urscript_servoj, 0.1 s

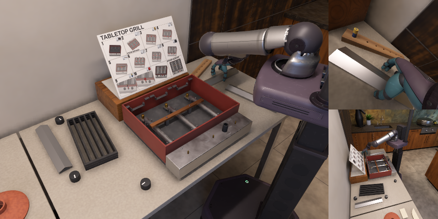R joints 9 109 -65 86 151 66 -100, 430 -391 19, 2 0 -100, 93 -37 2, 70, tips 15 5 125, 24 89 125, 6 89 125, -10 40 66, -21 39 59. Torso joints 868. Base. Camera 57 907 833, 39 -67 -64, -86 -51 1
servoj([0.1606, 1.8976, -1.1379, 1.5005, 2.6363, 1.1544, -1.7423])
rq_move(70)
set_thumb([0.015, 0.005, 0.125])
set_index([0.024, 0.089, 0.125])
set_middle([0.006, 0.089, 0.125])
set_ring([-0.010, 0.040, 0.066])
set_little([-0.021, 0.039, 0.059])
set_torso([0.868])
set_base([0.000, 0.000, 0.0000])

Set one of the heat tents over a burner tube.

servoj([0.1627, 1.9031, -1.1342, 1.4940, 2.6421, 1.1501, -1.7462])
rq_move(69)
set_thumb([0.015, 0.004, 0.125])
set_middle([0.006, 0.090, 0.125])
set_little([-0.021, 0.039, 0.060])
set_base([0.000, 0.000, 0.0001])
